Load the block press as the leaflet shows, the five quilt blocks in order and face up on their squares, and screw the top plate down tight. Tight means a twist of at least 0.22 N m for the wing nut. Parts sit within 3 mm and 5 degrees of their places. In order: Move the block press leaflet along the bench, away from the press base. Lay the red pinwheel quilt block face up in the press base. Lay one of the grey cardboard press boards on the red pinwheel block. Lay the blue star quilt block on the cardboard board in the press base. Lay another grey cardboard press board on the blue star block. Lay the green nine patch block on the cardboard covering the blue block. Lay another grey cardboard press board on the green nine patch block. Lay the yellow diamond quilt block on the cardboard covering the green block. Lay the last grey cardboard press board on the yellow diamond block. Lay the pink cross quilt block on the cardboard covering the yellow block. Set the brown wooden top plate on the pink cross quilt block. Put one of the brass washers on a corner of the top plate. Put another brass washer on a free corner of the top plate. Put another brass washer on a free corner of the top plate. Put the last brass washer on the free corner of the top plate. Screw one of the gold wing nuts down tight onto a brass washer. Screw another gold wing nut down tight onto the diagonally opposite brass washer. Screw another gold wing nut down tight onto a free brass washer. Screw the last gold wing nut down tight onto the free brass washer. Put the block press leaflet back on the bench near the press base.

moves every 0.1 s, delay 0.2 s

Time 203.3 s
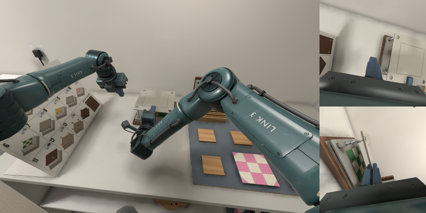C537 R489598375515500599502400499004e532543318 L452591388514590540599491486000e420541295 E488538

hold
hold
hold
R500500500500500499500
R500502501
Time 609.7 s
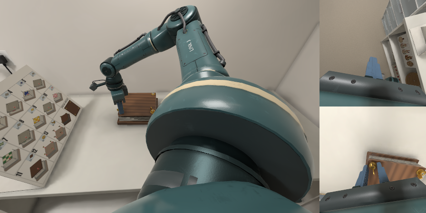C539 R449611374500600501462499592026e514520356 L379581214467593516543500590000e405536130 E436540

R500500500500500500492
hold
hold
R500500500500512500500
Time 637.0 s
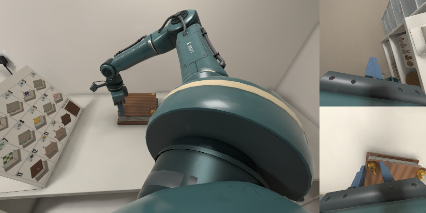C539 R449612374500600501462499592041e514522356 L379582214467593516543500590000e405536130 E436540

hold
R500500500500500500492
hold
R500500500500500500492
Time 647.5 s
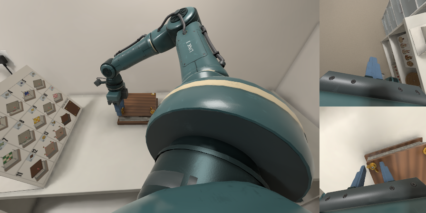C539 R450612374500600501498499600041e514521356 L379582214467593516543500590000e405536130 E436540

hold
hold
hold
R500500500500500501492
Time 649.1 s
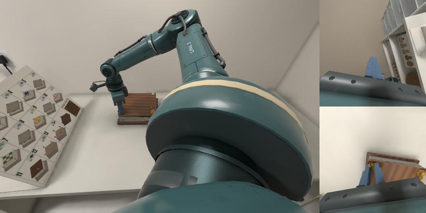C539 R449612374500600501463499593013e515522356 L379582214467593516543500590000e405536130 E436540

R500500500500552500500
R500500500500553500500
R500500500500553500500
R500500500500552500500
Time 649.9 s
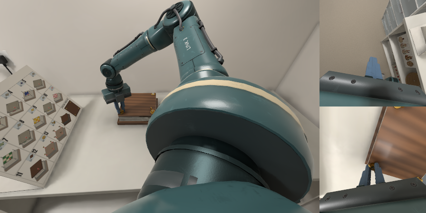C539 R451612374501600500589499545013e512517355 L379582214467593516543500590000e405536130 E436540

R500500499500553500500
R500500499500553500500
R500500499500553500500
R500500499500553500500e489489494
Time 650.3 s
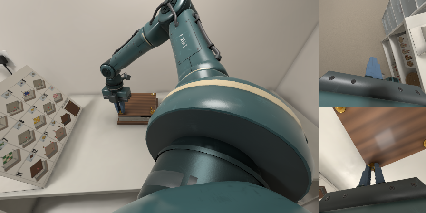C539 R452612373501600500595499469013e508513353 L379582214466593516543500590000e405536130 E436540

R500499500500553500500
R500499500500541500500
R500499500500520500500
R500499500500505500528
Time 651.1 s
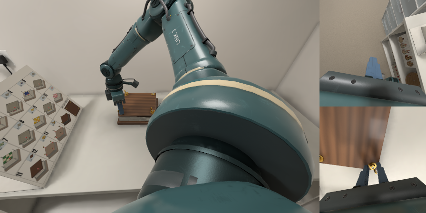C539 R451612372500600499538499408028e503508350 L379582214467593516543500590000e405536130 E436540

hold
R500500500500488500500
R500500500500468500500
R501501499500453500500e510508505
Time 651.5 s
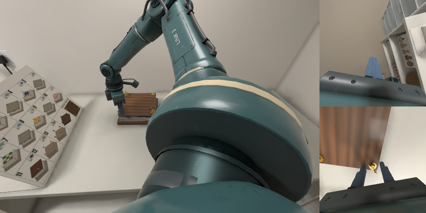C539 R451612372500600499540499408041e503508350 L379582214467593516543500590000e405536130 E436540

R500501500500448500500
R500500500500448500500
R500500500499448500500
R500500500499447500500
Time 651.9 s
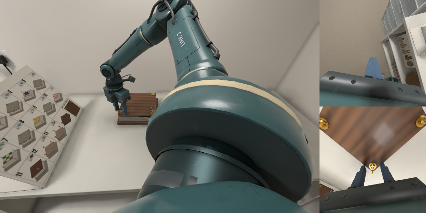C539 R452612373501600500589499455041e507512352 L379582214467593516543500590000e405536130 E436540

R500500501500447500500
R500500501500448500500
R500500500500447500500
R500500500500447500500
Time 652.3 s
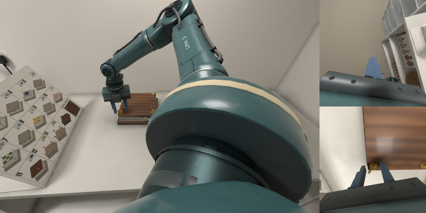C539 R451612374501600500595499531041e511516354 L379582214467593516543500590000e405536130 E436540

R500500500500447500500
R500500500500448500500
R500500500500448500500
R500500499500447500500
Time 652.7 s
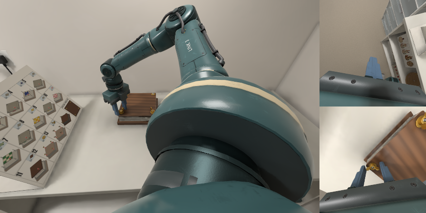C539 R450612374501600500545499589041e513519356 L379582214467593516543500590000e405536130 E436540

R500501500500447500500
R500500500500459500500
R500500500500480500500
R500500500
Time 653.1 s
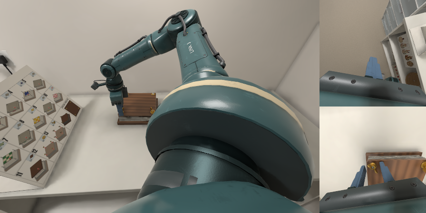C539 R449612374500600501471499596041e514522356 L379582214467593516543500590000e405536130 E436540

hold
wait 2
R500500500500500500460
hold
hold
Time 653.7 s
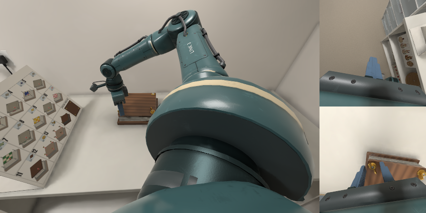C539 R449612374500600501462499592041e515522356 L379582214467593516543500590000e405536130 E436540

hold
hold
hold
hold
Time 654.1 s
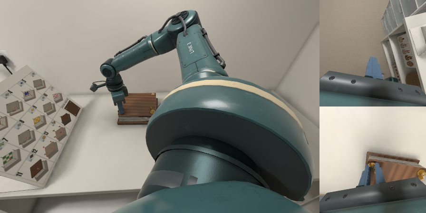C539 R449612374500600501462499592013e515522356 L379582214467593516543500590000e405536130 E436540

hold
R500500500500506500500
R500500500500517500500
R499500500500524500500
R499500500500526500500
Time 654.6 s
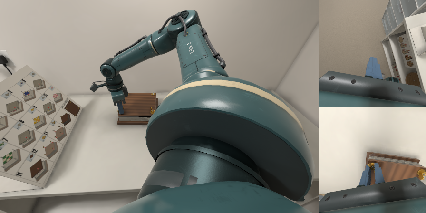C539 R449612374500600501465499594012e515522356 L379582214467593516543500590000e405536130 E436540

R500500500500527500500
R500500500500527500500
R500500500500527500500
R500500500500527500500
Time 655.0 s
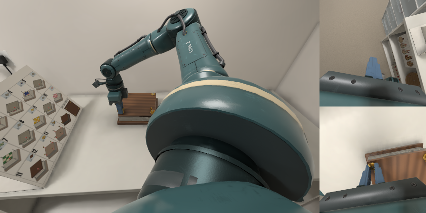C539 R450612374501600500502500600012e514521356 L378582214466593516543500590000e405536130 E436540

R499500500500527500500
R499499501500527500500
R499499501500523500500
R500499500500517500500
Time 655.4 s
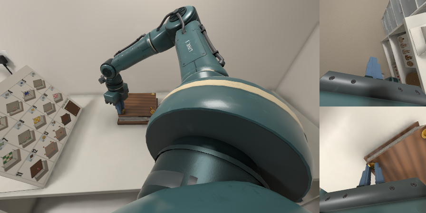C539 R450612374501600500541500591012e513520356 L378582214467593516543500590000e405536130 E436540

R500499500500513500500
R500499501500512500500
R500499501500512500500
R500499501500512500500
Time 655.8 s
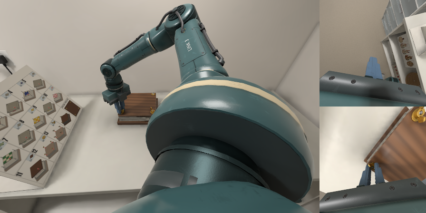C539 R451612374501600500564500576012e513519355 L379582214467593516543500590000e405536130 E436540

R500499500500512500500
R500499500500512500500
R500499500500512500500
R500499501500511500500
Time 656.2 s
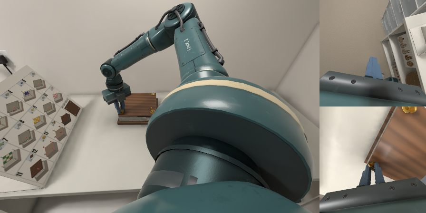C539 R451612374501600500577500564012e512518355 L379582214467593516543500590000e405536130 E436540

R500499501500511500500
R500499501500512500500
R500499500501512500500
R499499500501512500500
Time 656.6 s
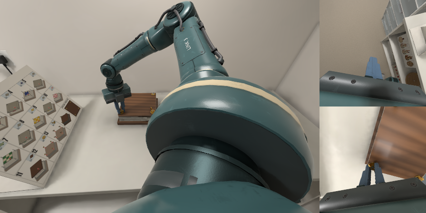C539 R451612374501600499587500549012e512518355 L379582214467593516543500590000e405536130 E436540

R500499500500512500500
R500499500500512500500
R500499501500512500500
R500499501500512500500
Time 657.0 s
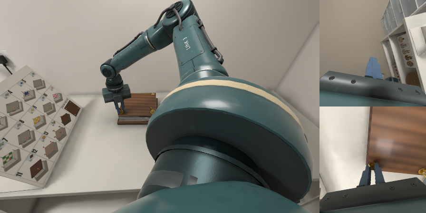C539 R451612374501600500594499533012e511517355 L379582214467593516543500590000e405536130 E436540

R500500501500512500500
R500500500500512500500
R500500500500512500500e496495498
R500500500500511500500
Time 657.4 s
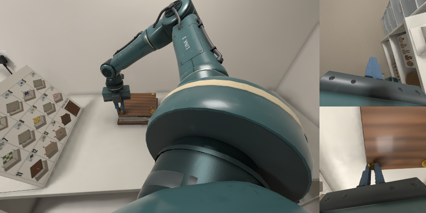C539 R451612374501600499599499515012e511516354 L379582214467593516543500590000e405536130 E436540

R500500500500511500500
R500500501500512500500
R500500501500512500500
R500500501500512500500
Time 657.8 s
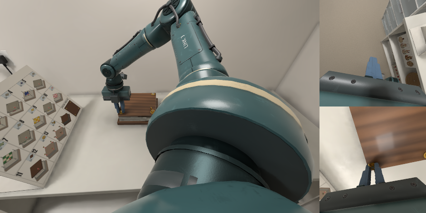C539 R451612374501600499600499498012e509515354 L379582214467593516543500590000e405536130 E436540

R500500501500512500500
R500500501500512500500
R500500501500512500500
R500500501500512500500
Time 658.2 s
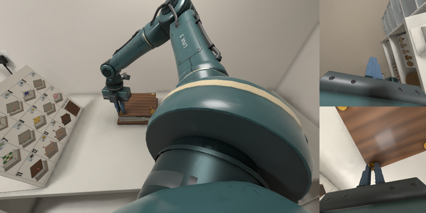C539 R452612373500600499598499480012e509514353 L379582214467593516543500590000e405536130 E436540

R500500501500512500500
R500500501500512500500
R500500501500512500500
R500500501500512500500
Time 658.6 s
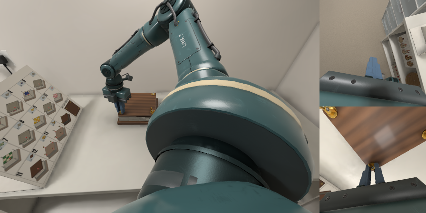C539 R452612373500600499593499463012e508513353 L379582214467593516543500590000e405536130 E436540

R500499501500512500500
R500500501500512500500
R500500501500512500500
R500499501500512500500
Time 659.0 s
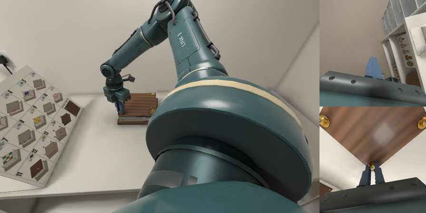C539 R452612373500600499585499447012e507512353 L379582214467593516543500590000e405536130 E436540

R500499501500512500500
R500499501500512500500
R500499501500512500500
R500499501500512500500
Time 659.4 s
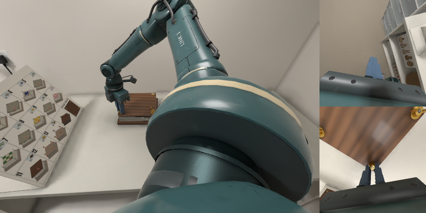C539 R452612373500600499574499433012e506511352 L379582214467593516543500590000e405536130 E436540

R500499501500512500500
R501499500500513500500
R501499500500512500500
R501499501500512500500
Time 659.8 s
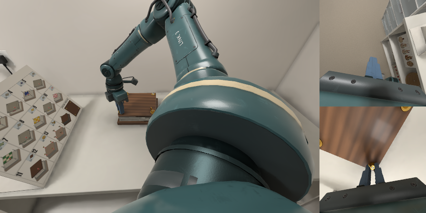C539 R452612373500600499561499421012e505510352 L379582214467593516543500590000e405536130 E436540

R500499501500512500500
R500499501500512500500
R500499501500510500500
hold
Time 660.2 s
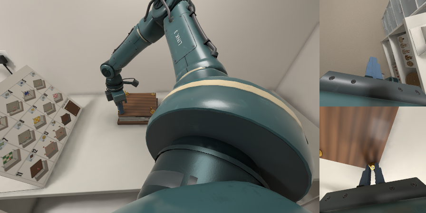C539 R451612372500600499546499411012e504509351 L379582214467593516543500590000e405536130 E436540

hold
R500499501500500500529
hold
R501500499
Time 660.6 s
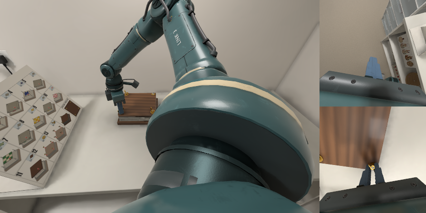C539 R451612372500600499538499408012e504509351 L379582214467593516543500590000e405536130 E436540

hold
hold
hold
R500500500500497500500
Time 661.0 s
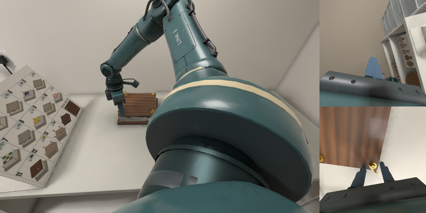C539 R451612372500600499538499408041e504509351 L379582214467593516543500590000e405536130 E436540

R500500500500478500500e502502501
R500500500500458500500
R500501500500449500500
R500500500500448500500
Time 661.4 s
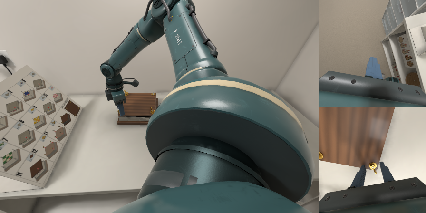C539 R451612372500600499550499414041e504509351 L379582214467593516543500590000e405536130 E436540

R500500501500448500500
R500500500500447500500
R500500500500447500500
R500500500500447500500
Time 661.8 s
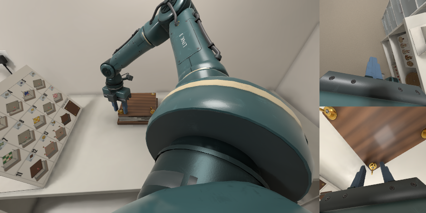C539 R452612374500600499596499473041e509514353 L379582214467593516543500590000e405536130 E436540

R500500500500447500500
R499500500500447500500
R499500500500447500500
R500500500500448500500
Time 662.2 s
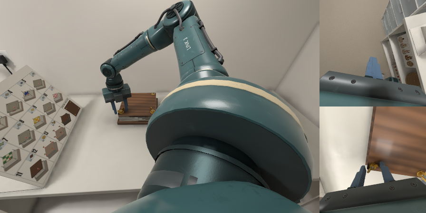C539 R451612374501600500587499549041e512518355 L379582214467593516543500590000e405536130 E436540

R501500500500448500500
R500500500500447500500
R500500500500447500500
R500500500500451500500e500500500
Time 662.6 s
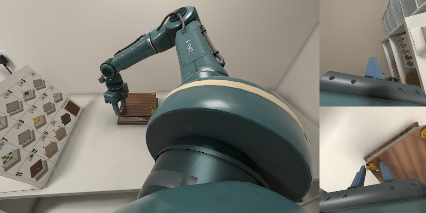C539 R450612374501600500527499596041e514520356 L379582214467593516543500590000e405536130 E436540

R500500500500469500500
hold
hold
hold
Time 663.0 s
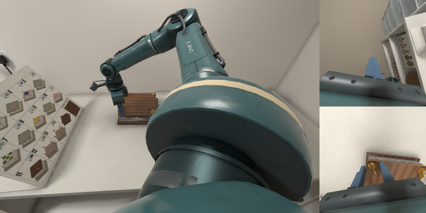C539 R449612374500600501463499593041e514521356 L378582214467593516543500590000e405536130 E436540

R500500500500500500460
hold
hold
hold
hold
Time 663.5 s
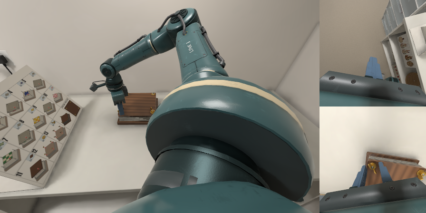C539 R449612374500600501461499592031e514521356 L379582214467593516543500590000e405536130 E436540

hold
hold
hold
R500500500500505500500
R500500500500513500500
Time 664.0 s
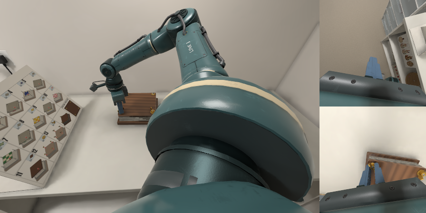C539 R449612374500600501462500592012e514521356 L379582214467593516543500590000e405536130 E436540

R500500500500518500500
R500500500500520500500
R500500500500521500500
R500500500500521500500
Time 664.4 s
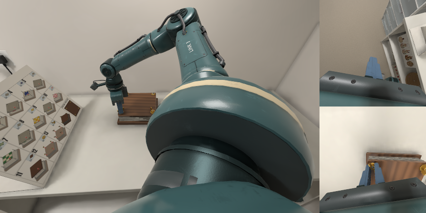C539 R449612374501600501476500597012e514521356 L379582214467593516543500590000e405536130 E436540

R500500500500516500500
R500500500500510500500
R500500500500505500500
R500500500500503500500
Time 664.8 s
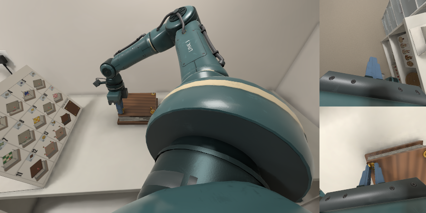C539 R450612374501600500504500600012e513520356 L379582214467593516543500590000e405536130 E436540

R500500500500504500500
R500500500500504500500
R500500500500504500500
R500500500500503500500
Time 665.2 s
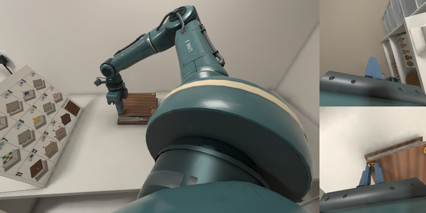C539 R450612374501600500510500599012e513520356 L379582214467593516543500590000e405536130 E436540

R500501500500503500500
R500501500500504500500
R500501500500504500500
R500501500500504500500
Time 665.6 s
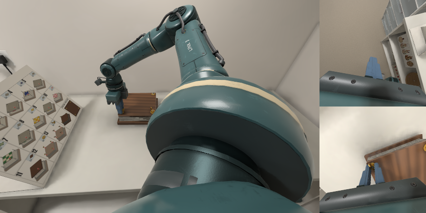C539 R450612374501600500514500599012e513520356 L378582214467593516543500590000e405536130 E436540

R500501500500505500500
R500501500500507500500
R500501500500509500500
R500500500500510500500
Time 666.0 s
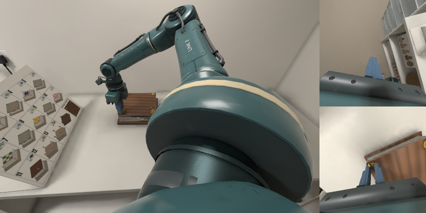C539 R450612374501600500520500598012e513519356 L378582214466593516543500590000e405536130 E436540

R500500500500510500500
R500500500500510500500
R500501500500510500500
R500501500500510500500
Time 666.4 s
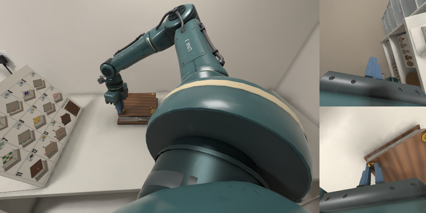C539 R450612374501600500533500595012e513519355 L379582214467593516543500590000e405536130 E436540

R500500500500510500500
R500500500500510500500
R500500500500510500500
R499500500500510500500
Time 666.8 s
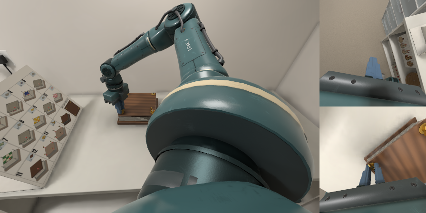C539 R450612374501600500545500589012e512518355 L379582214467593516543500590000e405536130 E436540

R499500500500510500500
R499500500500510500500
R499500500500510500500
R499500500500510500500
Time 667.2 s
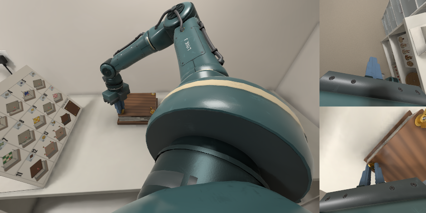C539 R450612374501600500557500582012e512518355 L378582214466593516543500590000e405536130 E436540

R499500500500510500500
R499500501500510500500
R500500500500510500500
R500500500500511500500
